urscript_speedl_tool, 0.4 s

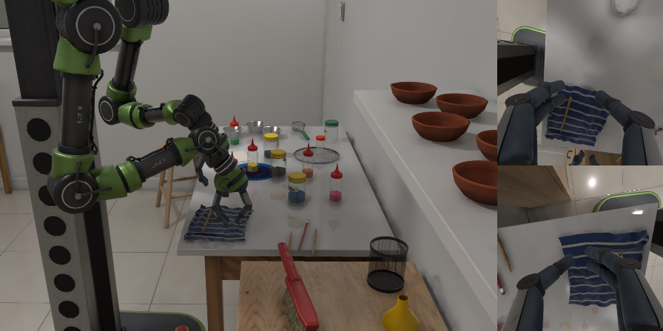R -53 667 1275, -1 100 0, -100 -1 8, 16, tips 0 -18 145, 12 16 147, -12 16 147. L -110 641 1489, 0 100 0, 100 0 9, 44, tips 0 31 145, 12 -30 146, -12 -30 146. Base. Camera 728, 0 37 93, 100 1 0

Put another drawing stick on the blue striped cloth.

speedl(in_tool([0.062, -0.139, 0.004, 0.00, -0.03, 0.04]), a=5) # right
rq_move(222) # right
set_thumb([0.000, 0.000, 0.000]) # right
set_index([0.000, 0.000, 0.000]) # right
set_middle([0.000, 0.000, 0.000]) # right
speedl(in_tool([0.000, 0.000, 0.000, 0.00, 0.00, 0.00]), a=5) # left
rq_move(165) # left
set_thumb([0.000, 0.000, 0.000]) # left
set_index([0.000, 0.000, 0.000]) # left
set_middle([0.000, 0.000, 0.000]) # left
set_base([0.000, 0.000, 0.000])
